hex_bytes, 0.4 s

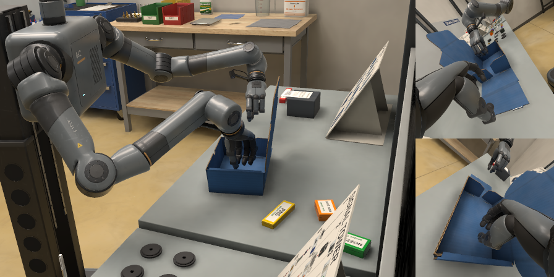R 57 606 1180, 0 100 0, 48 0 88, 15, tips 17 33 122, 25 63 124, 6 66 124, -14 67 121. L 125 592 1481, -4 96 -26, 5 26 96, 37, tips 17 -10 114, 27 -82 115, 6 -44 75, -13 -40 66. Base. Camera 1477, -2 41 91, 100 5 0

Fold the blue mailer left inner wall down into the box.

83B834A3180081F89FC2F7F47818257FD8468128008178098008008007E388FA4D8F28519A59D3800800800800800800800800800800800800800800800
